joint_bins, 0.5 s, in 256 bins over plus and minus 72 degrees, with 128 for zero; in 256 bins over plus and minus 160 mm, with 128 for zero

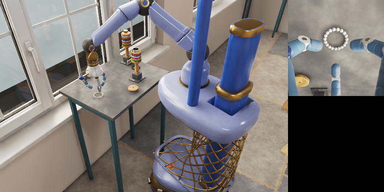R joints -22 50 42 88 -38 57 92, 399 395 851, -1 -1 -100, 95 -30 0, 53, tips 0 -34 135, 30 17 136, -30 17 136. Torso joints 500. Base. Camera -609 891 1609, 62 -51 -60, -64 -76 -2

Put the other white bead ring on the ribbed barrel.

125 133 124 128 126 123 130 94 128 128 128 128 128 128 128 128 128 128 128 128 128
